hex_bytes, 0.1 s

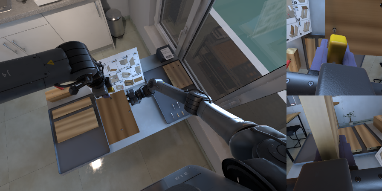R -159 751 213, -92 -1 -38, -38 0 92, 20. L -177 547 204, -1 100 1, 27 1 -96, 26. Base. Camera 958, 0 94 33, 100 0 0

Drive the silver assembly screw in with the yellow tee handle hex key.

800800800800800800FF08018008007FD7F58E3FFE800800800
